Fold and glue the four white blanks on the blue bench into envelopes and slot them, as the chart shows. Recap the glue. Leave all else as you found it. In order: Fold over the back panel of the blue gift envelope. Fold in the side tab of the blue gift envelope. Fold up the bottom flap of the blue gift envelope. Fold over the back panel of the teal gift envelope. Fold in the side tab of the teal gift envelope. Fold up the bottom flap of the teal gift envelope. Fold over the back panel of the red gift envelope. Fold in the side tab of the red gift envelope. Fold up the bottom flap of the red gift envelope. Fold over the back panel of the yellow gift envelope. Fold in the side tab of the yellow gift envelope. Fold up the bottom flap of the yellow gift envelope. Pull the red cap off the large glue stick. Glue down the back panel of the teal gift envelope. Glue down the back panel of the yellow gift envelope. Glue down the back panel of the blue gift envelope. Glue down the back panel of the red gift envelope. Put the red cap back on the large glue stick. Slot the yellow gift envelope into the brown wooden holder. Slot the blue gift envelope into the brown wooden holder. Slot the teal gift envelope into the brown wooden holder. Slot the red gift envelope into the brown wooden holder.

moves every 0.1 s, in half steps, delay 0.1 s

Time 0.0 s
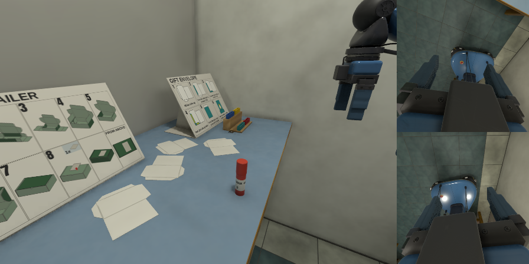C520 R599533370500600500535500594094e675493350 L556526284499600499534501594094e627490255

hold
B501500499
B503502495
B507503489
R498500500 B511505484
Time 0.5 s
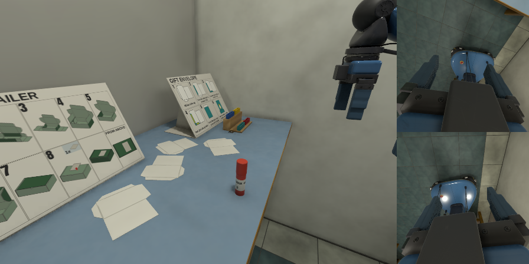C520 R599533372500600500536500593094e674493350 L555525286499600500536501593094e625490256

B514506479
B517508474
B521509470
B523510466
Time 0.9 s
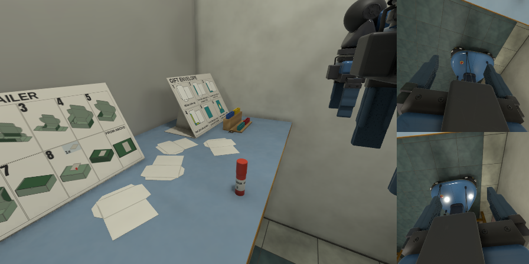C520 R598533378500600500543500590094e671493351 L546526296499600500543501590094e614490261

B526511461
B528512457
B531513454
B533514451
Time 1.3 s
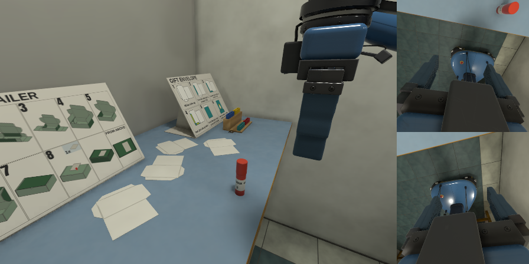C520 R597533389500600500555500584094e666493352 L535526314499600500554501584094e598490270

B535515448
B536515446
B537515445
B538516443
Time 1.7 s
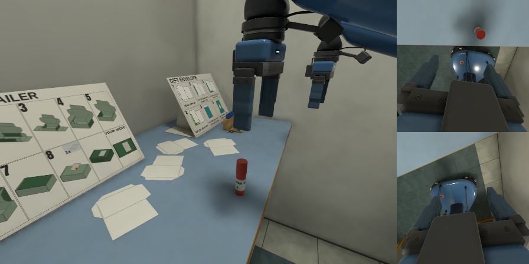C520 R597533403500600500568500574094e659493355 L524526339499600500567501574094e579490286

B539516442
B539516442
B539516443
B538516444
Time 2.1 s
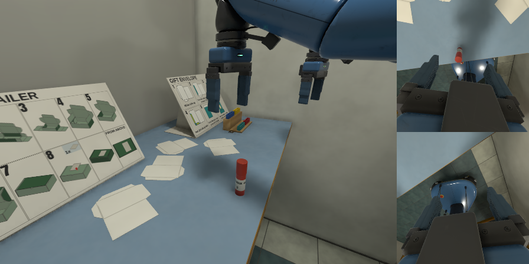C520 R600533416500600500578500562094e655493359 L518526364499600500578501563094e566490300

B537515445
B536514446
B535514448
B533514451
